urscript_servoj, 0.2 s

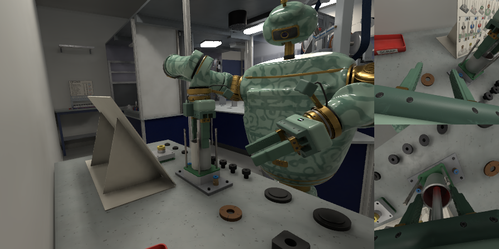R joints 124 24 -105 99 -102 97 -116, 499 -83 972, 1 0 -100, 38 92 1, 57. L joints 71 59 -61 129 66 -47 -141, 532 111 985, 60 -67 -44, -74 -67 0, 57. Torso joints 236. Base. Camera 893 317 1125, -64 -74 -18, -75 66 -5
servoj([2.1648, 0.4227, -1.8389, 1.7306, -1.7741, 1.6939, -2.0269]) # right
rq_move(124) # right
servoj([1.2307, 1.0251, -1.0611, 2.2536, 1.1554, -0.8171, -2.4658]) # left
rq_move(124) # left
set_torso([0.236])
set_base([0.000, 0.000, 0.0000])

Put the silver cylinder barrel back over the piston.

servoj([2.1525, 0.4210, -1.8427, 1.7300, -1.7811, 1.6838, -2.0167]) # right
rq_move(147) # right
servoj([1.2304, 1.0251, -1.0615, 2.2523, 1.1559, -0.8156, -2.4675]) # left
set_base([0.000, 0.000, -0.0001])
